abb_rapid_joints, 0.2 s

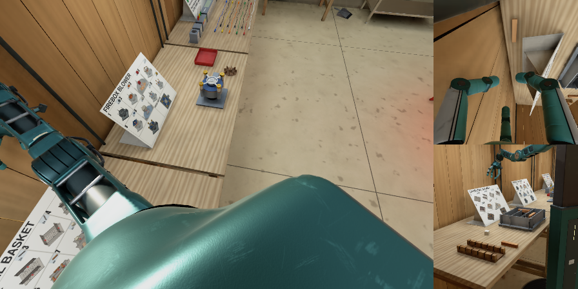R joints -12 67 39 10 -67 -159, 709 213 330, -7 39 -92, -100 1 9, 64, tips 0 -22 148, 25 15 153, -60 35 153. Torso joints 836. Base. Camera 80 -46 855, 38 -35 -86, -67 -74 0
MoveAbsJ [-12.1,67.1,39.0,10.1,-66.6,-158.6], vmax, fine, tool0;
g_MoveTo 63.7;
Set_thumb [0.0,-22.0,147.8];
Set_index [25.5,14.7,153.0];
Set_middle [-59.8,34.5,153.0];
Set_torso [836.1];
Set_base [0.0,0.0,0.0];

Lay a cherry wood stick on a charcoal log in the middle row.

MoveAbsJ [-12.1,67.3,39.0,10.1,-66.8,-158.5], vmax, fine, tool0;
g_MoveTo 67.7;
Set_thumb [0.0,-28.3,152.2];
Set_index [25.7,14.8,152.8];
Set_middle [-60.4,34.3,152.9];
Set_torso [831.0];
